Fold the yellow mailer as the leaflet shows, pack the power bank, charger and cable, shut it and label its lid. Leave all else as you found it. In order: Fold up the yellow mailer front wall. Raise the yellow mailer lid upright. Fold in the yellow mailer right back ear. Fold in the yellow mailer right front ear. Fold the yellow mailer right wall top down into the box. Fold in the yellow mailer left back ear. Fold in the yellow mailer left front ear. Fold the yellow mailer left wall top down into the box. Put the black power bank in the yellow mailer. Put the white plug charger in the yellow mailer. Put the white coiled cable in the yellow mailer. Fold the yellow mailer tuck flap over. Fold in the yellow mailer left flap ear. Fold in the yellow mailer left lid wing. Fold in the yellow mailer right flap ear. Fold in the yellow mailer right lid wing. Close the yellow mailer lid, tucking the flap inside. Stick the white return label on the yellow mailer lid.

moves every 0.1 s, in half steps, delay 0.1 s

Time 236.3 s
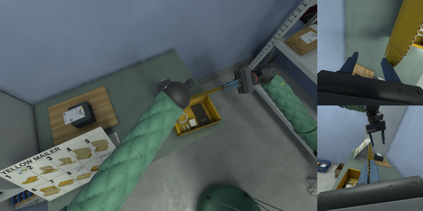C567 R566643332407499464470449581002e702687266 L500641322483586548529551419061e453577184

L506514476500500500505
L507512473
L512512472e499504497
L517512477
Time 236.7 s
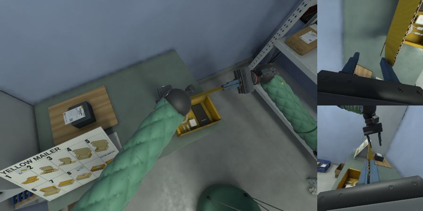C567 R567643332407499464470449581002e702687266 L501645318483586548529551419055e452579181

L520514478
L526512481
L527512483
L532508488
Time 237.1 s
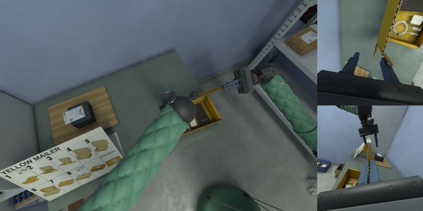C567 R567643332407499464469449581002e702687266 L505648314483586548529551419055e451579180

L532504492
L534502497
L534500502
L532498507
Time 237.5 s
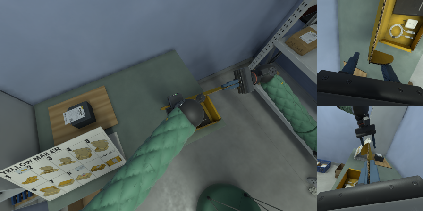C567 R567643332407499464469449581002e702687266 L511650313483586548529551419055e452581182

L530494511
L526492516
L523490517500500500485
L519496506
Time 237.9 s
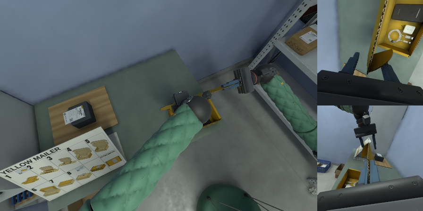C567 R567643332407499464470449581002e702687266 L516649315483586547529550419056e454581187

L518502495500500500466
L513502495
L510496502500500500477e506498516
L506492507
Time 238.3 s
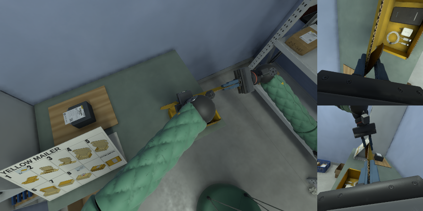C567 R567643332407499464469450581002e702687266 L519649316483586548529551419013e455582189

L504494506500500500497
hold
L504496502
hold
hold
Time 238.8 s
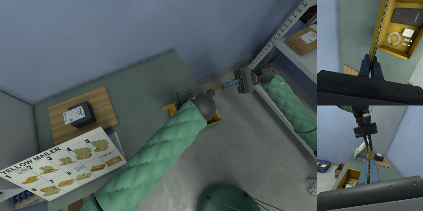C567 R567643332407499464470450581002e702686266 L519649317483586548529551419007e455580190

hold
L503496499500500500505
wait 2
L503496499500500500496
hold
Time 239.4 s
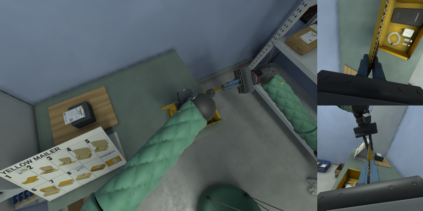C567 R567643332407499464470450581002e702686266 L519649317483586548529551419012e455580190

hold
L502500496500500500517
L501502492500500500533
L495502487
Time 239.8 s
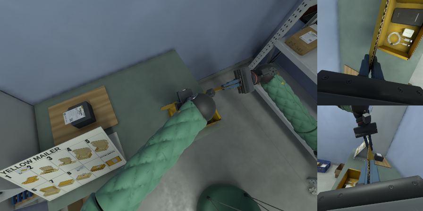C567 R567643332407499464470450581002e702686266 L519649317483586548529551419007e455581190

L487502486500500500537
L479498484
L469498482
L452498479
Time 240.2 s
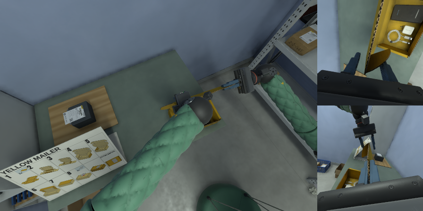C567 R567643332407499464470449581002e702686266 L516650314483586548529551419050e453581186

L440496476
L449492482e489494469
L464488489
L480490496
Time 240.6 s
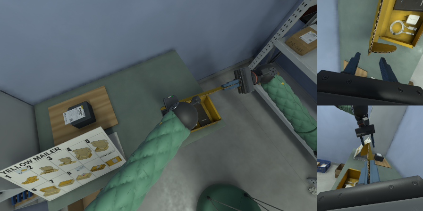C567 R567643332407499464470449581002e702687266 L505649310483586548529551419050e450580177

hold
hold
hold
hold
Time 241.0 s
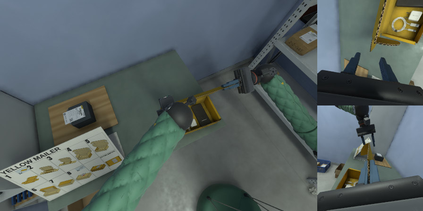C567 R567643332407499464470449581002e702687266 L502649310483586548529551419050e450579175

hold
hold
L504496500
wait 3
L497498503498502495500
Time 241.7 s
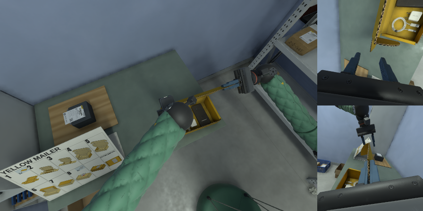C567 R567643332407499464470449581002e702687266 L502648310483586548529551419050e450579175

L492500509495504487505
L486502518494506478500
L482504523494508473500
L479506524493510471500
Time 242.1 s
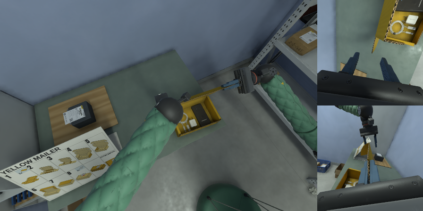C567 R567643332407499464470449581002e702687266 L499649313495589545532544416055e450580174

L480506526492512468500
L482508527491512466500
L486508527493512466500
L491510526497512466500e511532529
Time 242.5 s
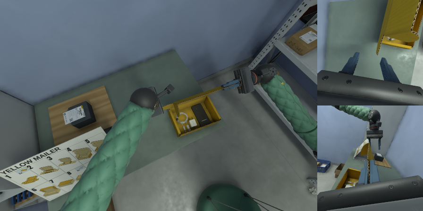C567 R567643332407499464470449581002e702687266 L494652319520590539534531411055e450583175

L495512526502512466500
L500518524506510466500
L506522522511508465500
L510524522512508466500
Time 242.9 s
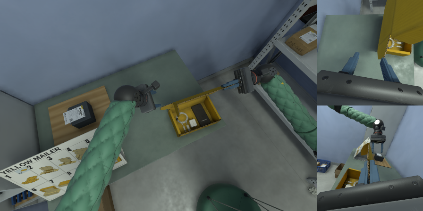C567 R566643332407499464470449581002e702687266 L493656324545581538533525409055e452591178

L515528520514510469500
L521530518514508469500e524568526
L521530516511506470500
L521522511510506478500
